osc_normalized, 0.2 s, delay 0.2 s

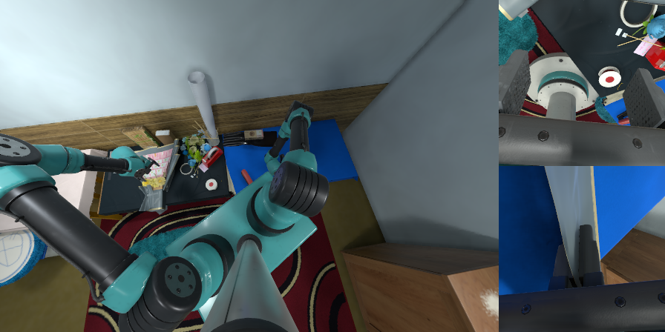R 146 -508 35, -35 -62 -71, -35 -62 71, 2. L 593 216 299, 1 0 -100, 35 -94 0, 94. Camera 14 -34 1165, 29 -22 -93, -61 -79 0

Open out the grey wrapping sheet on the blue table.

[0.000, 0.000, 0.000, 0.000, 0.000, 0.000, 0.11, 0.000, 0.000, 0.000, 0.000, 0.000, 0.000, -1.00]
